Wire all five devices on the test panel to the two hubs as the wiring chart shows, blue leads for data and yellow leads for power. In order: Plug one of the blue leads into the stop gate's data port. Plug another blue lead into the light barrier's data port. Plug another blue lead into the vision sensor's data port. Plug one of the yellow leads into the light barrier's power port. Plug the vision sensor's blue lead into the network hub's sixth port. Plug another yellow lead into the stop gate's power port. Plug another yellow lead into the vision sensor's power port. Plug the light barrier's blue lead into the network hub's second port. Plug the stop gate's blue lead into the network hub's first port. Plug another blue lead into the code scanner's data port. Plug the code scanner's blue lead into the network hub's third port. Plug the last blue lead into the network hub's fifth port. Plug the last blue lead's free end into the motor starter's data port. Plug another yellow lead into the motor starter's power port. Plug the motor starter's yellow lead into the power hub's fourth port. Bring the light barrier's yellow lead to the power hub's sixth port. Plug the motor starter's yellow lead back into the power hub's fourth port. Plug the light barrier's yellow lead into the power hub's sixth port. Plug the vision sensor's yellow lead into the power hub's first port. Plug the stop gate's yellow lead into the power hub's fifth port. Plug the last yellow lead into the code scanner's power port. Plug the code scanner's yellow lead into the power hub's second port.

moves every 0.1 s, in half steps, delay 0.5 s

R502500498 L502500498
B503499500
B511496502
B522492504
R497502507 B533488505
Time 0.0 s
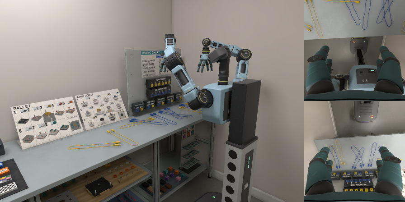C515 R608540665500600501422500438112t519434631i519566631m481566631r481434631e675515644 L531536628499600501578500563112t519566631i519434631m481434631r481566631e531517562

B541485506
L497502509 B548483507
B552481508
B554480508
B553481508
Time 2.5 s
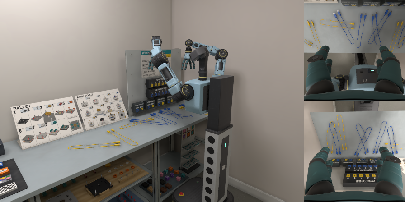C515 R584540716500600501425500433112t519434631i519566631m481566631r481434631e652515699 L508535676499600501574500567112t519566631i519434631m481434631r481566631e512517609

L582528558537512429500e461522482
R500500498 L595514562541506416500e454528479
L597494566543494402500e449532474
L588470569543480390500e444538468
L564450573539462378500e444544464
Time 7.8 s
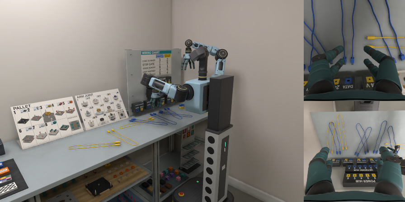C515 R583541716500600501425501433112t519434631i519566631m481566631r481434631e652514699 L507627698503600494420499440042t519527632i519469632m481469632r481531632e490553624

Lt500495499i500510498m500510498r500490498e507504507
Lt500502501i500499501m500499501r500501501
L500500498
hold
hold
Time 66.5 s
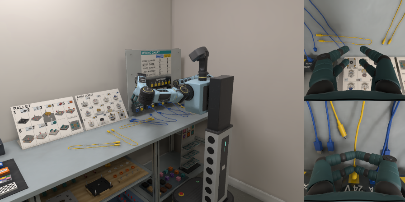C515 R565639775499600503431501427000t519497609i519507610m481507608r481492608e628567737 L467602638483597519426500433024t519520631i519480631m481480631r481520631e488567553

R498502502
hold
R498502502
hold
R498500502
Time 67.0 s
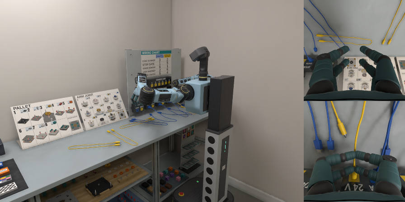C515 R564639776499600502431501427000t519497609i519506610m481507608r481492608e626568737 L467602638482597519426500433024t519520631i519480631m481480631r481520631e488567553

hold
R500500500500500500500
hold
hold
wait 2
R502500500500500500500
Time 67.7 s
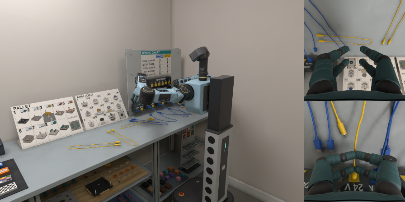C515 R564639776499600503431501427000t519497609i519506610m481507608r481492608e627568737 L467602638483597519426500433024t519520631i519480631m481480631r481520631e488567553

hold
hold
hold
hold
hold
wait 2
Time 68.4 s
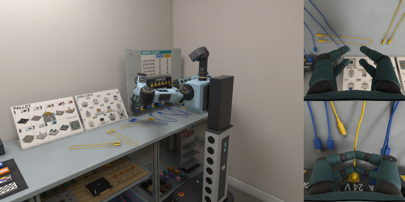C515 R564639776499600503431501428000t519497609i519506610m481507608r481492608e628567737 L467602638483597519426500433024t519520631i519480631m481480631r481520631e488567553

Rt500509493m500489491
Rt500503496i500491492m500494495r500507494
R500498500498498500500t500493499i500502497m500503499r500498498
Rt500489500i500510499m500509501r500492501
Rt500489501m500510502r500490501
Ri500508501r500490502
Rm500503501r500495501
Rr500499500
Rr500501500
hold
R506496497
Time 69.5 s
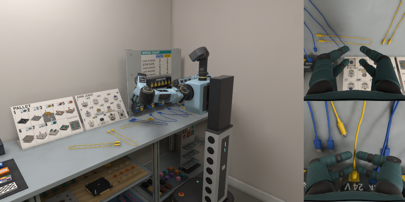C515 R564638776499600502432501427010t519487609i519513608m481514608r481487608e627568737 L467602638483597519426500433024t519520631i519480631m481480631r481520631e488567553

R511482492
R520464483500496498500
R530442473497490496500
R536430462495482495500
R535424452493472493500
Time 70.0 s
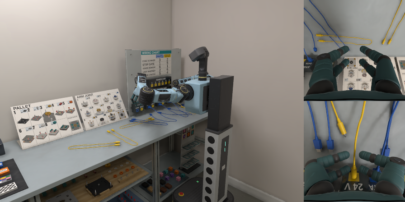C515 R564638776499600502432501427017t519483609i519517609m481517609r481483609e627568737 L467602638483597519426500433024t519520631i519480631m481480631r481520631e488567553

R526426447493466491500
R516436449493466491500e511470494
R509450456493470491500
R505470471
hold
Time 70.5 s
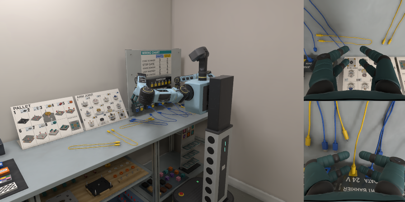C515 R569629772500600501437501423017t519483609i519517609m481517609r481483609e633564737 L467602638483597519426500433024t519520631i519480631m481480631r481520631e488567553

hold
R502498498
hold
hold
hold
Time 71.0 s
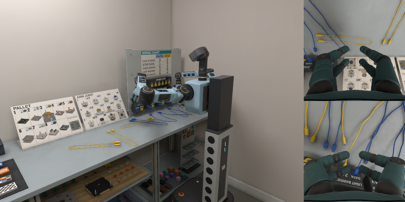C515 R571618763506600498453501412017t519483609i519517609m481517609r481483609e638559735 L467602638483597519426500433024t519520631i519480631m481480631r481520631e488567553

Ri500501501r500500501
Rt500493508i500507508m500507508r500494508
Rt500479518i500522519m500522519r500478519
Rt500462521i500539521m500539521r500461521
Rt500459513i500541514m500541514r500459514
Rt500473503i500527505m500527505r500473505
Rt500488499i500515500m500515500r500485500
Ri500506499m500506499r500494499
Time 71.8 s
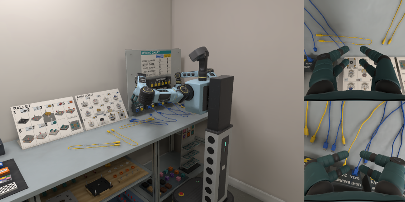C515 R571618763506600497454500411025t519479615i519520614m481520614r481480614e637558735 L467602638483597519426500433024t519520631i519480631m481480631r481520631e488567553

hold
R499498496t500507500i500494500m500493500r500506500
R486494490500502500500t500512500i500489500m500489500r500511500
R469494481500504502500t500511500i500489500m500489500r500511500
R449512470502510502500t500510499i500490499m500490499r500510499
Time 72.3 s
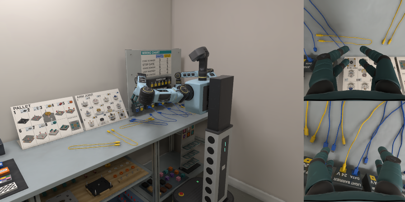C515 R571618763506600497454500411112t519435631i519564632m481564632r481436632e637558735 L467602638483597519426500433024t519520631i519480631m481480631r481520631e488567553

R431536458503514504500t500510499i500490499m500490499r500510499
R416556453503516504500t500511500i500489500m500489500r500510500
R411566451503518504500t500512500i500488500m500488500r500511500e422520496
R422570456503516504500t500512500i500488500m500488500r500512500e428520493
R441570463501512504500t500512500i500489500m500488500r500511500
R466564475t500512500i500488500m500488500r500511500
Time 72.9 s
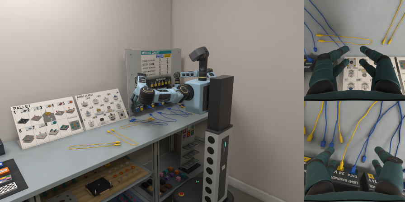C515 R567618760506600497452501412089t519448631i519553632m481553632r481447632e634558736 L467602638483597519426500433024t519520631i519480631m481480631r481520631e488567553

R486554486t500512500i500488500m500488500r500512500
R497536494t500507500i500488500m500488500r500512500
Rt500505500i500494500m500494500r500511500
Rt500504500i500494500m500494500r500506500
Rt500503499i500496499m500496499r500504499
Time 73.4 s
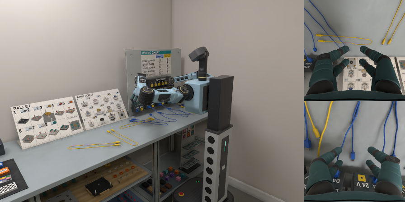C515 R550631751504600499442501419055t519466631i519537631m481536631r481463631e620562735 L467602638483597519426500433024t519520631i519480631m481480631r481520631e488567553

Rt500509497i500486496m500486496r500512496
Rt500498500i500501500m500501500r500499500
R496508503502502500500t500484501i500515501m500516501r500485501
R488522504502506502500t500473502i500528502m500529502r500472502
R485536506502508502500r500477500
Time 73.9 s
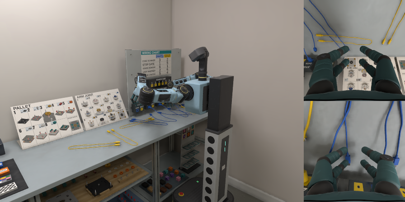C515 R548638750503600498441500419029t519478631i519524631m481523631r481478631e618565735 L467602638483597519426500433024t519520631i519480631m481480631r481520631e488567553

R487544506
R493542505
R498532502500502500500i500502499
R502520502
R502510500
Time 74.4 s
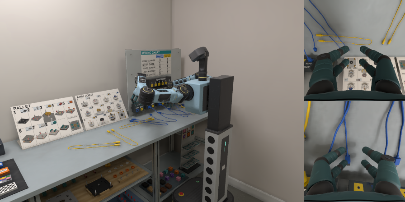C515 R547640750503600499440501420047t519467631i519531632m481530632r481470632e617566735 L467602638483597519426500433024t519520631i519480631m481480631r481520631e488567553

hold
hold
hold
Rt500504499i500494500m500496499r500505500
R502500498
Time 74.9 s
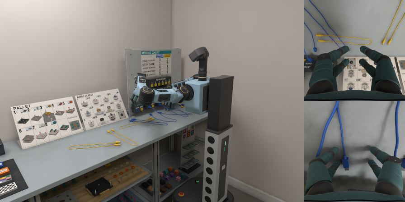C515 R545648751503600499438501422071t519456632i519544631m481544632r481456631e613571734 L467602638483597519426500433024t519520631i519480631m481480631r481520631e488567553

Rt500504500m500496500r500506500
Rt500505500i500495500m500495500r500505500
Rt500505500i500495500m500495500r500505500
R504500499t500505500i500495500m500495500r500505500
Rt500505500i500495500m500495500r500505500
Rt500505500i500495500m500495500r500505500
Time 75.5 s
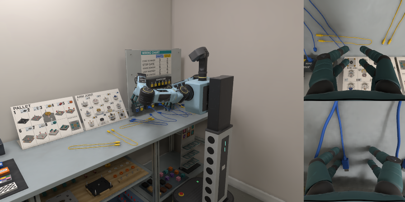C515 R545648751503600499438501422065t519459631i519540631m481541631r481459631e613571734 L467602638483597519426500433024t519520631i519480631m481480631r481520631e488567553

Rt500505500i500495500m500495500r500505500
Rt500505500i500495500m500495500r500505500
Rt500505500i500495500m500495500r500505500
Rt500505500i500495500m500495500r500505500
Rt500505500i500495500m500495500r500505500
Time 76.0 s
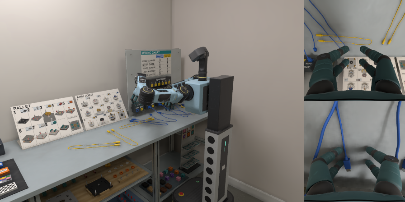C515 R545648751503600499438501422051t519466631i519534631m481536631r481465631e613571734 L467602638483597519426500433024t519520631i519480631m481480631r481520631e488567553

Rt500505500i500495500m500495500r500505500
Rt500505500i500495500m500495500r500505500
Rt500505500i500495500m500499500r500505500
Rt500505500i500495500m500501500r500505500
Rt500505500i500495500r500505500
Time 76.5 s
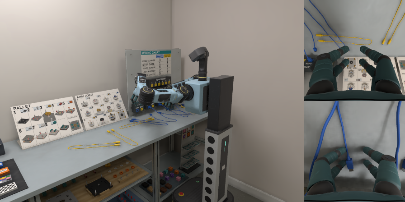C515 R545648751503600499438501422037t519474631i519527631m481530631r481472631e613571734 L467602638483597519426500433024t519520631i519480631m481480631r481520631e488567553

Rt500505500i500495500r500505500
Rt500505500i500495500r500505500
Rt500505500i500495500r500505500
Rt500505500i500495500r500505500
Rt500505500i500495500r500505500
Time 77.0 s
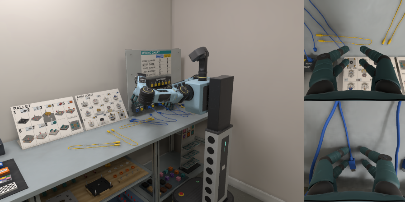C515 R545648751503600499438501422022t519482631i519520631m481527631r481478631e613571734 L467602638483597519426500433024t519520631i519480631m481480631r481520631e488567553

R502500498t500490500i500508500m500491500r500495500
Rt500489500m500490500r500492500
R502498498m500489500r500491500
Rm500492500r500496500
Rr500499500
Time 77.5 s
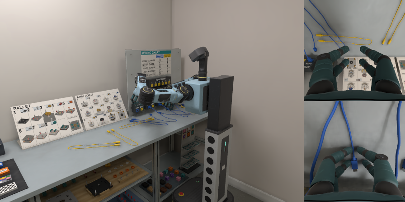C515 R545648751503600499438501422007t519489631i519512631m481528631r481485631e613571734 L467602638483597519426500433024t519520631i519480631m481480631r481520631e488567553

Rm500499500r500501500
Rm500502500
R502498498m500504500r500501500
R504488497m500504500r500501500
R505468495e506478499
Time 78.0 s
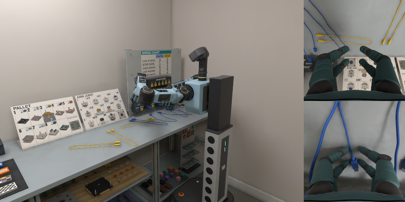C515 R545648751503600499438501422023t519480631i519520631m481517631r481478631e613571734 L467602638483597519426500433024t519520631i519480631m481480631r481520631e488567553

R511452492
R516444487
R518452487
R515470492
hold
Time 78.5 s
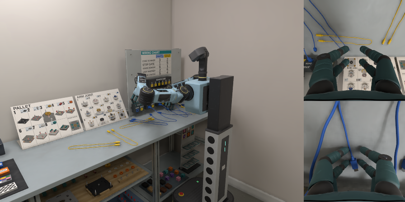C515 R545648750503600499438501422024t519480631i519520631m481519631r481479631e613571734 L467602638483597519426500433024t519520631i519480631m481480631r481520631e488567553

hold
hold
R502498498
R502498498t500495500i500504500m500505500r500495500
R495504495500494502500t500483500i500516500m500517500r500484500
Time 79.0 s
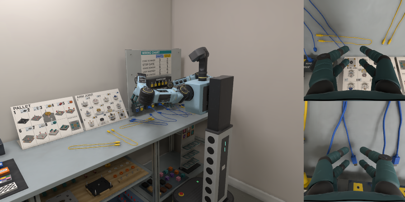C515 R547639748503600499438501422024t519480631i519520631m481520631r481480631e618565735 L467602638483597519426500433024t519520631i519480631m481480631r481520631e488568553

R487510492500486502500t500477500i500523500m500523500r500477500
R480522489500478500500
R476532488500474500500
R480540489500476500500
R487540492500482502500
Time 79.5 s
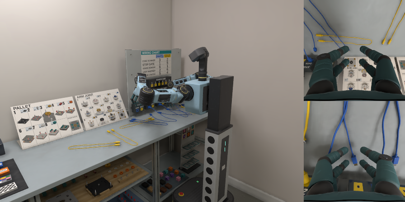C515 R547638748503600499438501422029t519477631i519522631m481522631r481477631e618565735 L467602638483597519426500433024t519520631i519480631m481480631r481520631e488568553

R495534495
R500524498
R502514500500498500500m500501500
R502506500
hold
